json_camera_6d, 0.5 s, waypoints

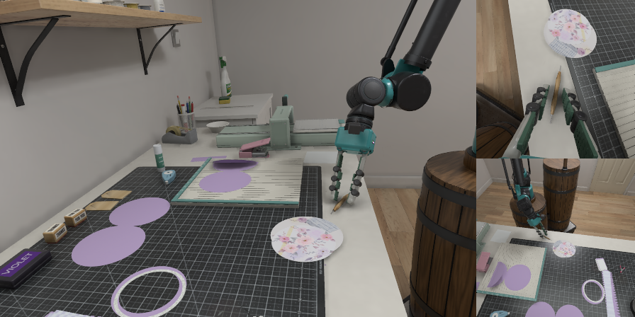R 254 86 795, -25 96 -11, -79 -14 59, 28. Camera 395, -9 -94 -34
{"arm": {"position": [0.254, 0.086, 0.795], "rotation": [-0.554, -0.238, -0.797, -0.794, -0.138, 0.593], "gripper": 0.028}}

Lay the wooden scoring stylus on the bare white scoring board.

{"arm": {"position": [0.254, 0.086, 0.795], "rotation": [-0.555, -0.236, -0.798, -0.793, -0.141, 0.593], "gripper": 0.005}}
